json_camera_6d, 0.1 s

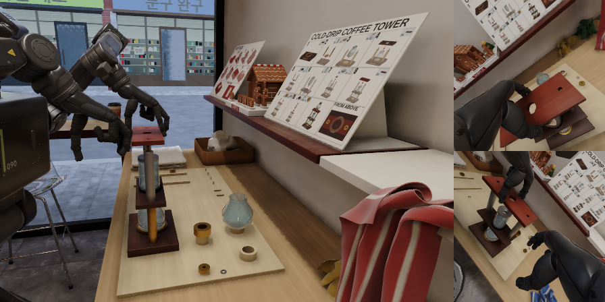R -278 3 668, -2 96 27, 83 -14 55, 73, tips 15 3 124, 24 91 125, 6 91 125, -10 41 65, -22 39 59. L -228 -54 853, 0 97 24, -96 7 -26, 76, tips 15 -5 125, 23 -97 127, 6 -94 125, -10 -43 56, -22 -42 51. Base. Camera 1281, 2 -96 -27
{"right": {"position": [-0.278, 0.003, 0.668], "rotation": [-0.564, -0.235, 0.792, 0.826, -0.138, 0.547], "gripper": 0.073, "thumb": [0.015, 0.003, 0.124], "index": [0.024, 0.091, 0.125], "middle": [0.006, 0.091, 0.125], "ring": [-0.010, 0.041, 0.065], "little": [-0.022, 0.039, 0.059]}, "left": {"position": [-0.228, -0.054, 0.853], "rotation": [0.267, 0.226, -0.937, -0.964, 0.066, -0.258], "gripper": 0.076, "thumb": [0.015, -0.005, 0.125], "index": [0.023, -0.097, 0.127], "middle": [0.006, -0.094, 0.125], "ring": [-0.010, -0.043, 0.056], "little": [-0.022, -0.042, 0.051]}, "base": [0.000, 0.000, 0.000]}

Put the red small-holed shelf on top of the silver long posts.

{"right": {"position": [-0.278, 0.003, 0.667], "rotation": [-0.564, -0.235, 0.791, 0.825, -0.138, 0.547], "gripper": 0.073, "thumb": [0.015, 0.003, 0.124], "index": [0.024, 0.091, 0.125], "middle": [0.006, 0.090, 0.125], "ring": [-0.010, 0.041, 0.065], "little": [-0.021, 0.039, 0.059]}, "left": {"position": [-0.230, -0.055, 0.855], "rotation": [0.266, 0.225, -0.937, -0.964, 0.066, -0.258], "gripper": 0.061, "thumb": [0.015, -0.024, 0.124], "index": [0.023, -0.093, 0.128], "middle": [0.006, -0.080, 0.124], "ring": [-0.010, -0.043, 0.056], "little": [-0.022, -0.042, 0.051]}, "base": [0.000, 0.000, 0.000]}
